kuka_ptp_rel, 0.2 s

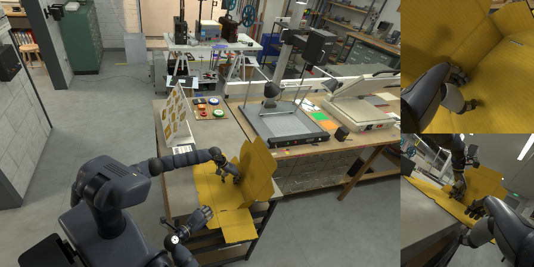R joints 23 28 -75 131 -51 -88 80, 440 -51 867, 72 6 -70, 70 -12 71, 49, tips 15 15 124, 21 79 125, 4 79 125, -12 80 122, -27 82 110. L joints 70 5 -57 52 62 -64 -12, 691 -33 877, 0 0 -100, -65 76 0, 44, tips 15 -18 124, 21 -76 125, 4 -77 125, -12 -77 122, -27 -79 110. Torso joints 630. Base. Camera -61 -377 1860, 61 48 -63, 66 -75 8

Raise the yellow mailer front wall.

R: PTP_REL {A1 0.36, A2 0.05, A3 0.56, A4 -0.48, A5 0.71, A6 0.55, A7 0.13}
R: GRIP(49.1)
L: PTP_REL {A1 0.06, A2 -0.17, A3 0.01, A4 -0.28, A5 0.01, A6 0.06, A7 -0.10}
L: GRIP(44.2)
